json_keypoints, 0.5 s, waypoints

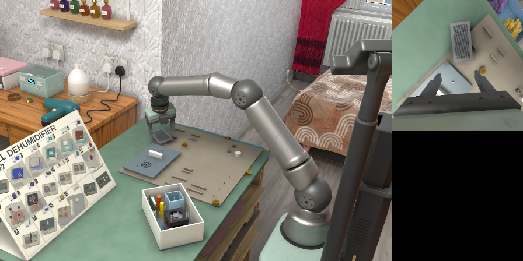R 677 -111 89, 7 -23 -97, -62 -77 14, 80. Base. Camera -121 1188 921, 39 -79 -47, -88 -47 5
{"arm": {"points": [669.0, -83.6, 205.5, 707.5, -72.9, 82.0, 646.2, -150.0, 96.2]}, "base": [0.0, 0.0, 0.000]}

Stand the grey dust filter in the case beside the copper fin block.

{"arm": {"points": [721.0, -147.5, 183.8, 761.3, -143.7, 60.4, 701.2, -220.9, 78.5]}}
